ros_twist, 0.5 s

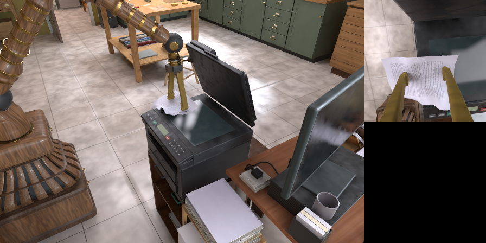R 857 -421 854, 0 -4 -100, 4 -100 4, 124. Camera 311 -1480 1585, 38 71 -59, 87 -49 -3

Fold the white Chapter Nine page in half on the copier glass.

twist: {linear: {x: 0.001, y: -0.001, z: -0.024}, angular: {x: -0.54, y: -0.02, z: -0.02}}
gripper: {position: 0.123}
